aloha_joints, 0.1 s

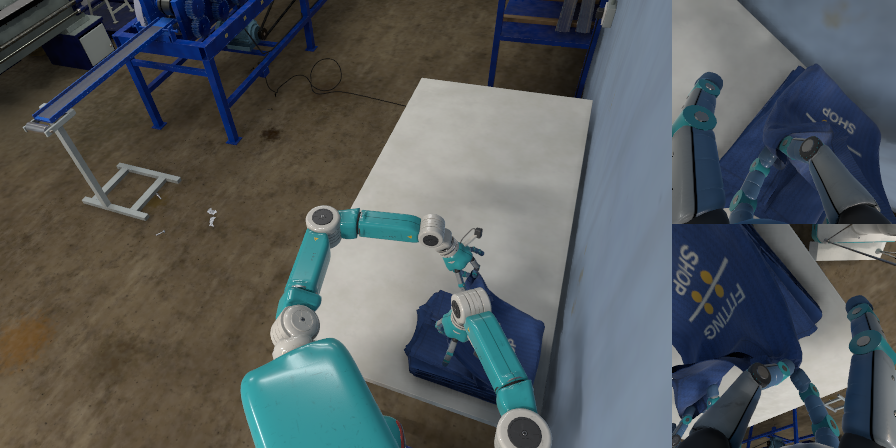R joints 101 4 -71 64 -83 79 126, 413 166 251, 1 23 -97, -69 70 16, 0, tips 0 4 121, 76 0 122, 0 18 122, -75 0 122. L joints 66 74 -62 95 -88 51 -14, 579 312 230, 48 -36 -80, 50 -64 58, 0, tips 0 -2 121, 75 0 122, 0 -16 121, -75 0 122. Torso joints 474. Base. Camera -13 -364 1425, 20 65 -74, 91 -40 -11
[1.160, 1.286, -1.085, 1.664, -1.532, 0.896, -0.240, 0.00, 0.000, -0.002, 0.121, 0.075, 0.000, 0.122, 0.000, -0.016, 0.121, -0.075, 0.000, 0.122, 1.769, 0.067, -1.238, 1.120, -1.450, 1.383, 2.205, 0.00, 0.000, 0.004, 0.121, 0.076, 0.000, 0.122, 0.000, 0.018, 0.122, -0.075, 0.000, 0.122, 0.474, 0.000, 0.000, 0.000]

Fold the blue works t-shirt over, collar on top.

[1.157, 1.289, -1.085, 1.665, -1.531, 0.894, -0.243, 0.00, 0.000, -0.012, 0.115, 0.075, 0.000, 0.122, 0.000, -0.001, 0.113, -0.076, 0.000, 0.121, 1.768, 0.064, -1.240, 1.119, -1.451, 1.381, 2.207, 0.00, 0.000, 0.010, 0.117, 0.076, 0.000, 0.122, 0.000, 0.008, 0.118, -0.075, 0.000, 0.122, 0.474, 0.000, 0.000, 0.000]
